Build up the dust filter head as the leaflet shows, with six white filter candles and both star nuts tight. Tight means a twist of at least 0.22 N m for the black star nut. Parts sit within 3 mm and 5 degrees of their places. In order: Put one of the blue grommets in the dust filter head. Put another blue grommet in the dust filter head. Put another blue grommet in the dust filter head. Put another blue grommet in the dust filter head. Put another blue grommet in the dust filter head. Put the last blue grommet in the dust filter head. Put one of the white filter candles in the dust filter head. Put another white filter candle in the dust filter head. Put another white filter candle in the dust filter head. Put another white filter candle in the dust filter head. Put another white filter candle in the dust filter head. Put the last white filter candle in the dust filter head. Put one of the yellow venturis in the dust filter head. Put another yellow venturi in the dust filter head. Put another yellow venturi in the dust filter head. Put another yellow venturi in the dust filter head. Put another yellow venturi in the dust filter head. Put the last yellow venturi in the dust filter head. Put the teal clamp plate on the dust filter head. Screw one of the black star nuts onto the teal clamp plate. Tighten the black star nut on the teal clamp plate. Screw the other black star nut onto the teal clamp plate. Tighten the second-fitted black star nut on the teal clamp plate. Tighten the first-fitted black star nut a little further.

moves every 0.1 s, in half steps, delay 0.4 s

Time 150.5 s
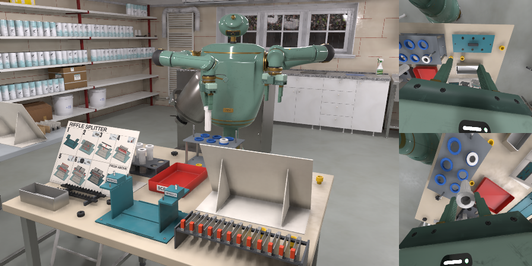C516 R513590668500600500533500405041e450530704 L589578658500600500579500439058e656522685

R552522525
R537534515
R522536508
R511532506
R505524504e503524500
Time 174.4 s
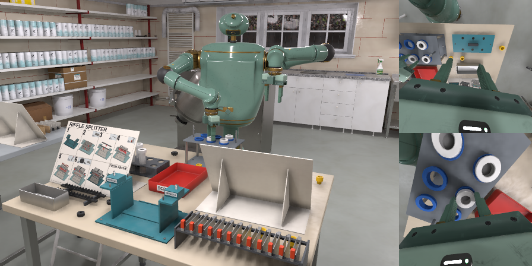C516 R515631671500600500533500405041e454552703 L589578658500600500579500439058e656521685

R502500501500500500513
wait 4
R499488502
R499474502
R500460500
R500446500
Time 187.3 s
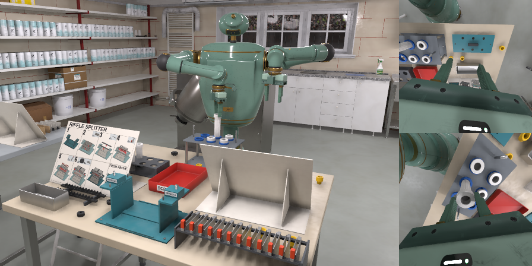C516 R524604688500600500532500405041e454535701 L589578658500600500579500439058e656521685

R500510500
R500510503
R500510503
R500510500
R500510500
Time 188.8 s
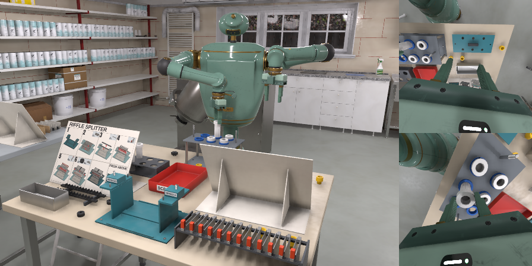C516 R524614688500600500532500405041e455541701 L589578658500600500579500439058e656521685

R500510500
R499510502
R499510502
R500510500
R500510500
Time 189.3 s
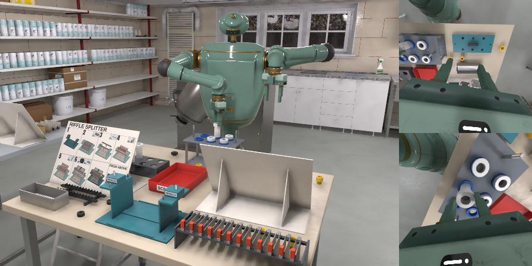C516 R524617688500600500532500405041e455543701 L589578658500600500579500439058e656521685

R500510500
R500510500
R500510500
R500510500
R500510500
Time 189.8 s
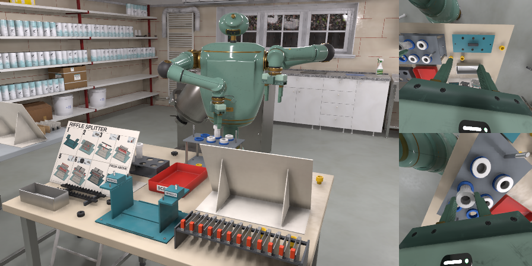C516 R524620688500600500532500405041e456545701 L589578658500600500579500439058e656521685

R502510501
R502510501
R500510503
R500510503
R500510500
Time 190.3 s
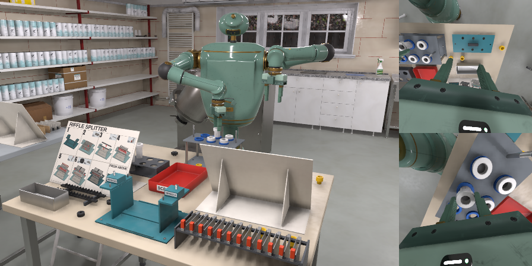C516 R524623688500600500532500405041e456547701 L589578658500600500579500439058e656521685

R500510500
R502510501
R502510501
R499510502
R499510502
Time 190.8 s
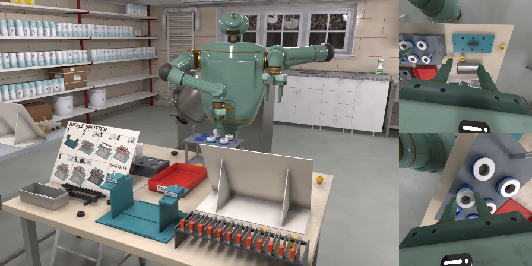C516 R524626688500600500532500405041e457549701 L589578658500600500579500439058e656521685

R500510500
R500510500
R499510502
R499510502
R500510500
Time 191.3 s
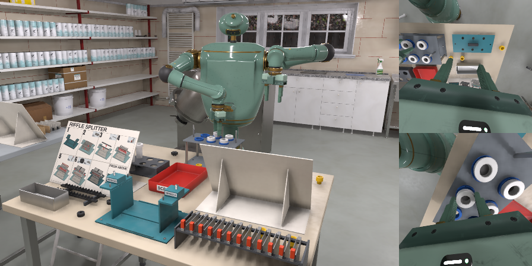C516 R524629688500600500532500405041e457550701 L589578658500600500579500439058e656521685

hold
R500500500
hold
hold
hold
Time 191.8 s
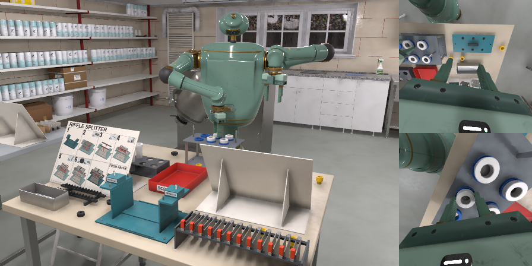C516 R524631688500600500532500405041e457552701 L589578658500600500579500439058e656521685

hold
hold
R502500501500500500514
R500500503500500500513
hold
hold
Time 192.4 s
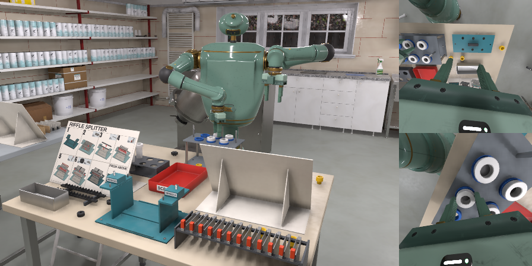C516 R524631688500600500532500405041e457552701 L589578658500600500579500439058e656521685

hold
hold
R500488500
R500476500
R499460502
R499444502
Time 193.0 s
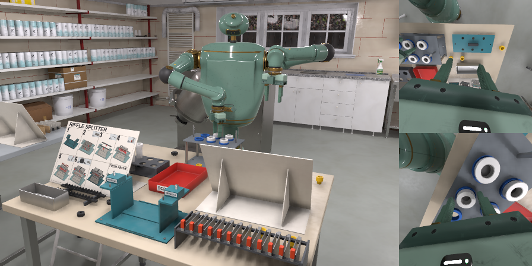C516 R524631688500600500532500405054e457552701 L589578658500600500579500439058e656521685

R496430499
R488422498
R465430492
R439448486500500500506
R420474483
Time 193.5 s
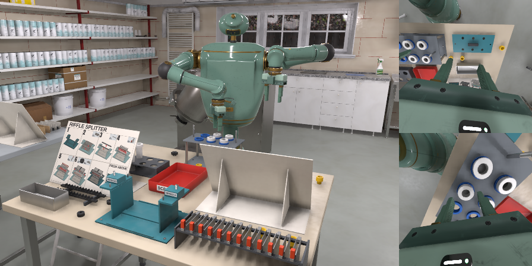C516 R524623688500600500533500405054e456546701 L589578658500600500579500439058e656521685

R415492484
R412500484
R409502485
R409502485
R412500487
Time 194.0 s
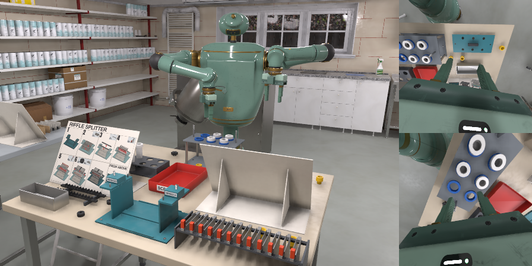C516 R509607685500600499532499405054e444535707 L589578658500600500579500439058e656521685

R412500487
R412500484
R413500483
R413498483
R414496481
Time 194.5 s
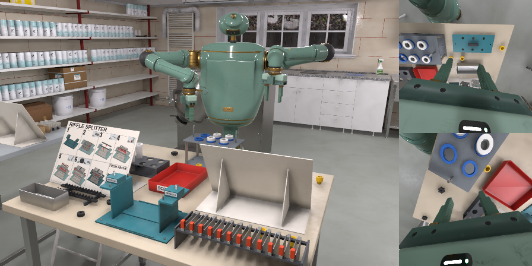C516 R484607681500600500533500405060e429533721 L589578658500600500579500439058e656521685

R414496481
R415498484
R415498487
R413498486
R413500486
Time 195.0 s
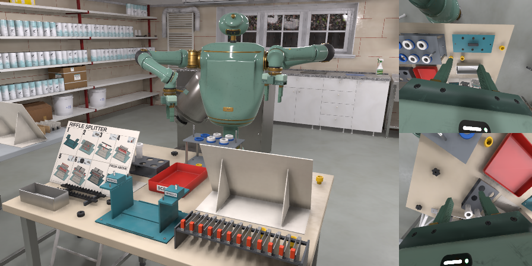C516 R460607675500600500532500405060e421532732 L589578658500600500579500439058e656521685

R416508485
R418522487
R432546488
R449566489
R471572494
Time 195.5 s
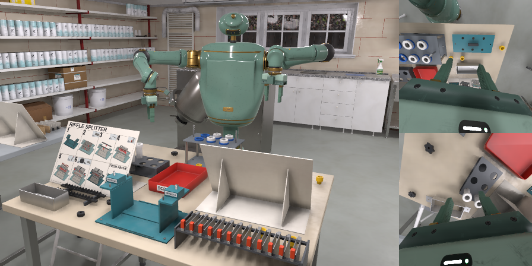C516 R436607671500600500532500405060e418532738 L589578658500600500579500439058e656521685

R488568498
R498556499
R503544500
R503532500
R503520500500500500500
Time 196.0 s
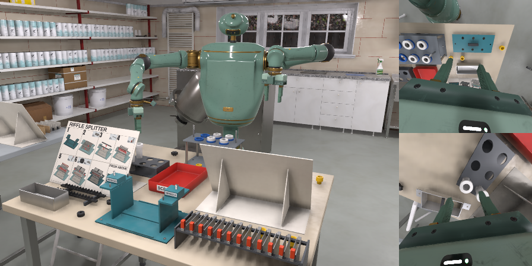C516 R421622668500600500532500405060e419539736 L589578658500600500579500439058e656521685

R502510501
R502502501
hold
hold
R500500500
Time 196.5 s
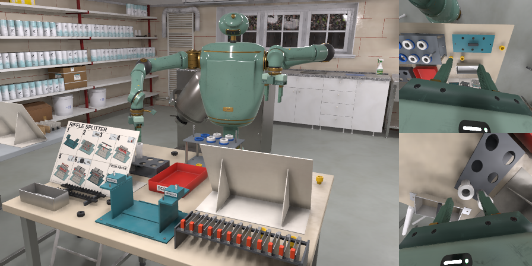C516 R421632668500600500532500405060e421544733 L589578658500600500579500439058e656521685

hold
R502502501
R502510501
R502520501
R503524500
R503524500
R502520501
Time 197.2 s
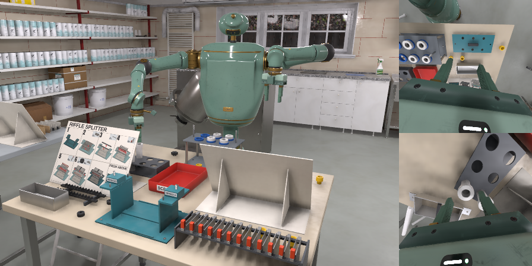C516 R421633668500600500533500405060e421545733 L589578658500600500579500439058e656521685

R502512501
R502506501
hold
hold
R500498500500500500495
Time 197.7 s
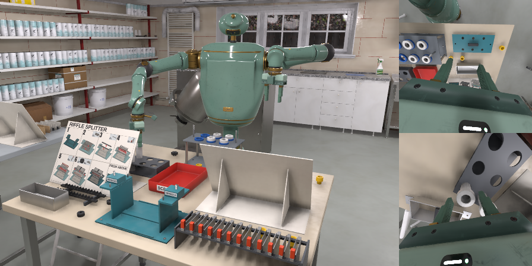C516 R422639668500600500532500405060e422548732 L589578658500600500579500439058e656521685

hold
R500498500500500500495
hold
R502500501500500500495
hold
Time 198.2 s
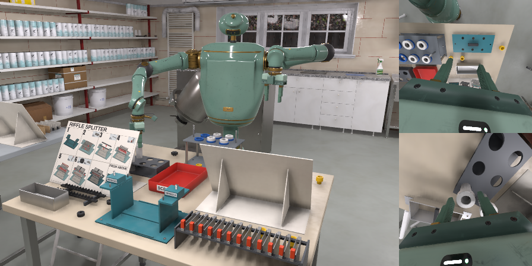C516 R422639668500600500532500405055e423549731 L589578658500600500579500439058e656521685

R500500500500500500495
hold
R500498500500500500495
hold
R500500503500500500495
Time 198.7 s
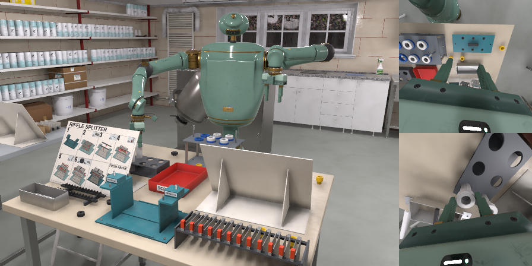C516 R422639668500600500532500405041e423549731 L589578658500600500579500439058e656521685

hold
hold
R500498500500500500504
hold
hold
hold
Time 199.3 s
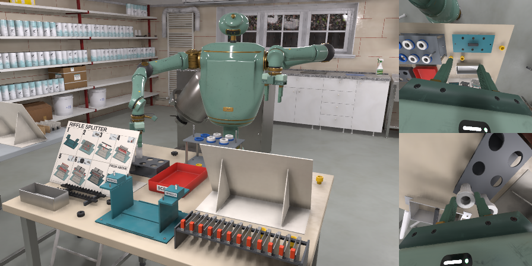C516 R422639668500600500532500405041e423549731 L589578658500600500579500439058e656521685

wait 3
R502492501
R503486500
R500478500
R497470500
R500460500
R502452501
R502444501
R502436501
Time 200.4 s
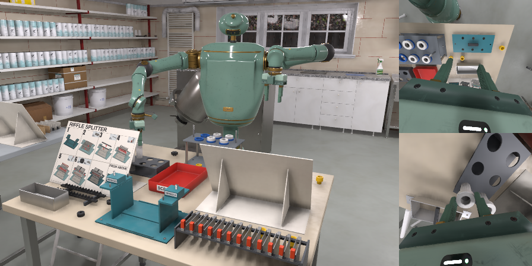C516 R422637668500600500532500405041e422547732 L589578658500600500579500439058e656521685

R502426501
R503420503
R506416502
R510416500
R519418502
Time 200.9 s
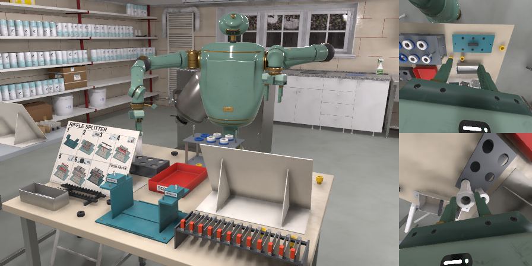C516 R422624668500600500532500405041e419540735 L589578658500600500579500439058e656521685

R530422504
R546434507
R560450508
R572468510
R578484512
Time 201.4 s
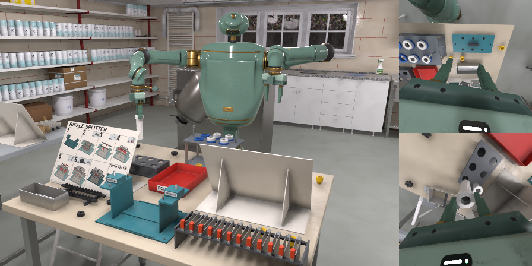C516 R425600668500600500532500405041e418530739 L589578658500600500579500439058e656521685

R581492512
R582496511e511490480
R584498512
R584496512
R584498512
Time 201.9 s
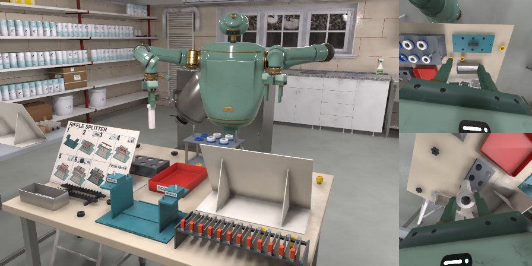C516 R442588671500600500532500405041e418524739 L589578658500600500579500439058e656521685

R582500511
R581500512
R581500512
R581500512
R582500511
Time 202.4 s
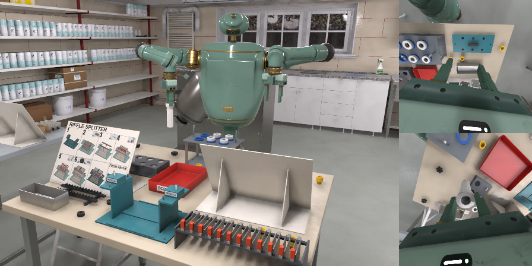C516 R465587674500600500532500405041e422522732 L589578658500600500579500439058e656521685

R576508511
R568520512
R549532510
R531540507
R516540503
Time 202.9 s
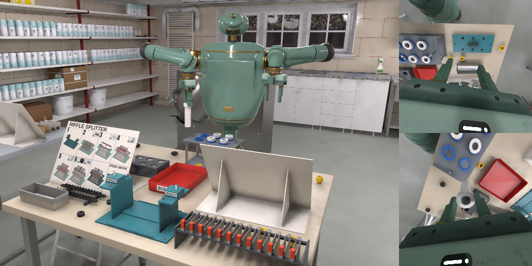C516 R487587677500600500532500405041e431522720 L589578658500600500579500439058e656521685

R507534501
R503524500
R500516500
R499508502
hold
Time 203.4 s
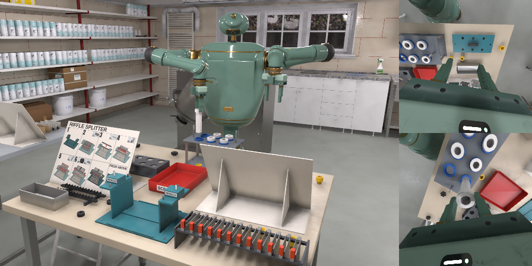C516 R500597679500600501532500405041e437528713 L589578658500600500579500439058e656521685

hold
hold
hold
R500500500
R500504500
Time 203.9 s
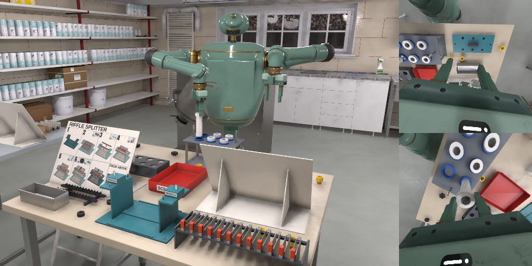C516 R500601679500600500532500405041e437530712 L589578658500600500579500439058e656521685

R500508503
R500508503
R502510501
R502510501
R502510501
R500510500
R500510500
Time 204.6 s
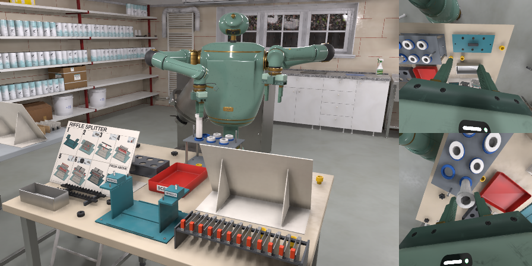C516 R500603679500600500532500405041e438531712 L589578658500600500579500439058e656521685

R502510501
R502510501
R500510500
R500510500
R499510502
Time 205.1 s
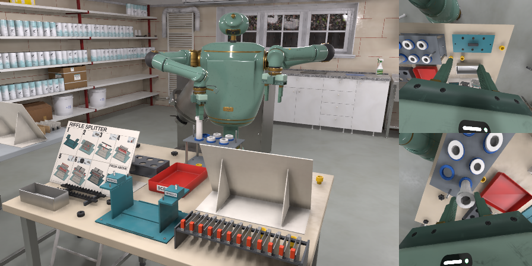C516 R500606679500600500532500405041e438533712 L589578658500600500579500439058e656521685

R499510502
R502510501
R502508501
R500508500
R500510500
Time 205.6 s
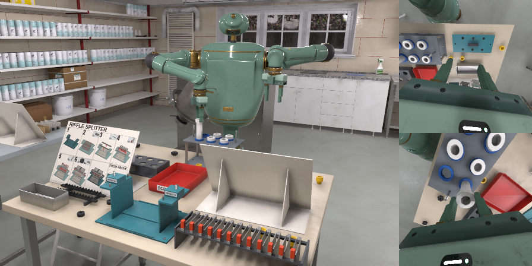C516 R500609679500600500532500405041e438535711 L589578658500600500579500439058e656521685

R500510500
R500510500
R499510502
R500510503
R500510503
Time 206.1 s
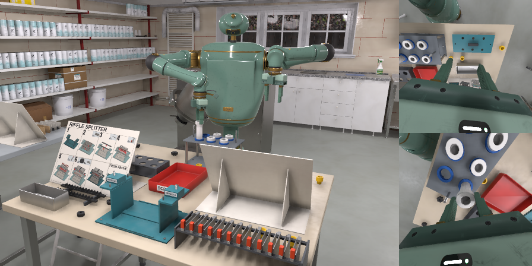C516 R500612679500600500532500405041e439536711 L589578658500600500579500439058e656521685

R500510500
R500510500
R499510502
R500510503
R500510503
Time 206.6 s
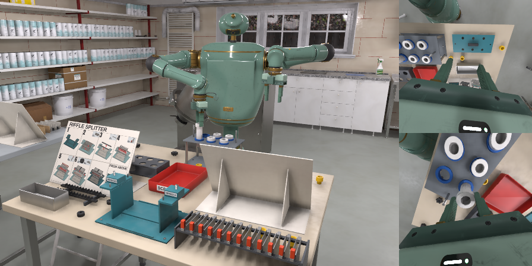C516 R500615679500600500532500405041e439538711 L589578658500600500579500439058e656521685

R500510500
R498510499
R500510500
R500510500
R500510500
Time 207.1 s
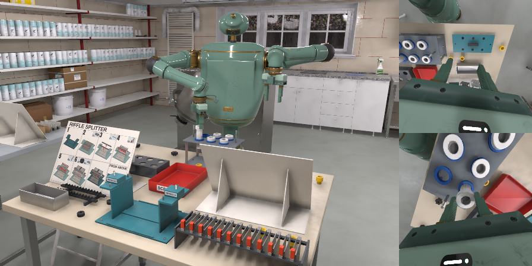C516 R500618679500600500532500405041e439540711 L589578658500600500579500439058e656521685

R500510500
R500510503
R500508503
R500508500
R500510500
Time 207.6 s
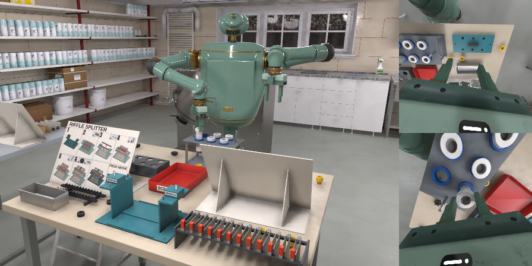C516 R500621679500600500532500405041e440542711 L589578658500600500579500439058e656521685

R499510502
R499510502
R500510503
R502510501
R502510501
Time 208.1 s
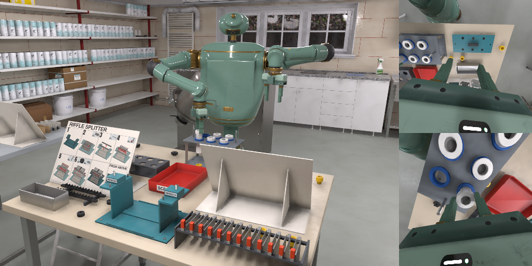C516 R500624679500600500532500405041e440544711 L589578658500600500579500439058e656521685

R500510500
R499510502
R499510502
R500510500
R503510500
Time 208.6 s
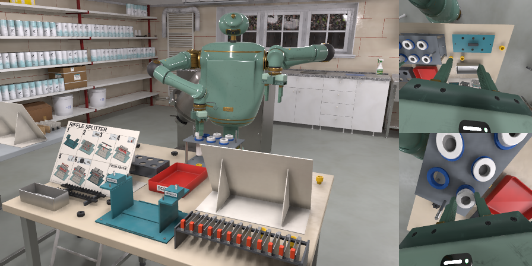C516 R500627679500600500532500405041e440545710 L589578658500600500579500439058e656521685

R500508500
R500508500
R500512500
R499512502
R500500500
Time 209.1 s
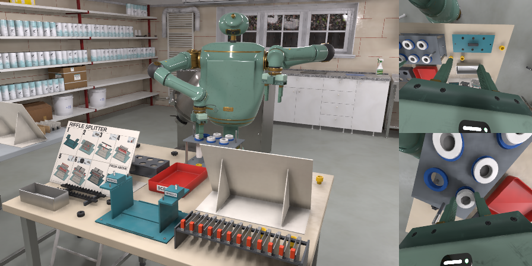C516 R500630679500600500532500405041e441547710 L589578658500600500579500439058e656521685

hold
hold
hold
hold
hold
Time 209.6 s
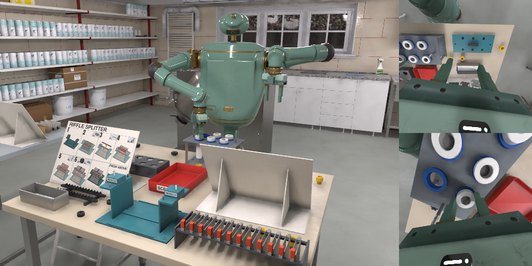C516 R500631679500600500532500405041e441548710 L589579658500600500579500439058e656521685

R499500502500500500515
R499500502500500500513
hold
hold
hold
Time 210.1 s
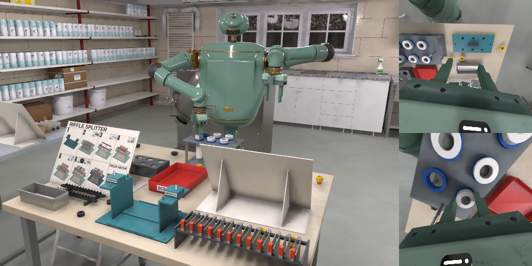C516 R500631679500600500532500405041e441548710 L589578658500600500579500439058e656521685

hold
R502488501
R502474501
R500458500
R500446500
R494428501
R484418497
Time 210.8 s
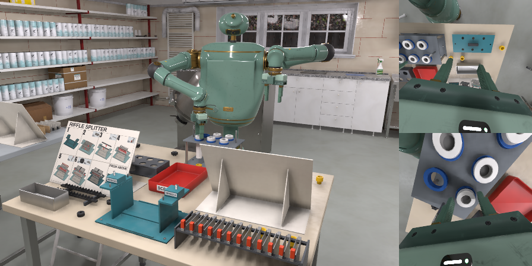C516 R500629679500600500532500405054e441547710 L589578658500600500579500439058e656521685

R461430488
R437450482500498500506
R418474477
R411490473
R411498473
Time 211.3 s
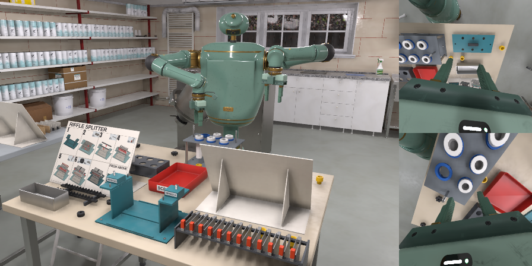C516 R497611678500600500533500405054e438537712 L589578658500600500579500439058e656521685

R414500476
R412500474
R408502473
R408502476
R410500477
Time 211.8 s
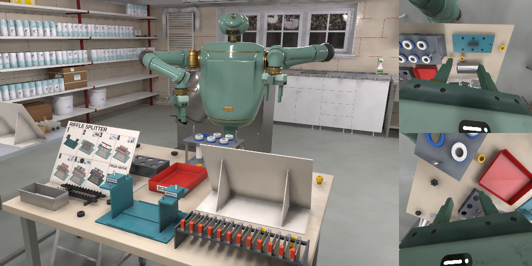C516 R474606671501600500533500406060e428532722 L589578658500600500579500439058e656521685

R411500476
R411498476
R411498476
R414500476
R415508474
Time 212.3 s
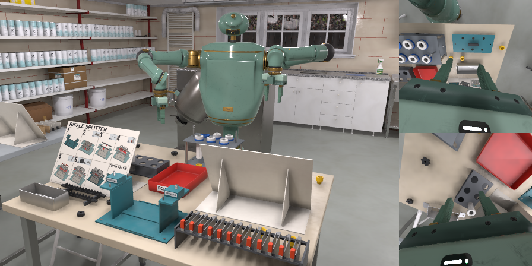C516 R449607664501600500533500406060e423532728 L589578658500600500579500439058e656521685

R419520475
R431542477
R449564484
R469572490
R488568495
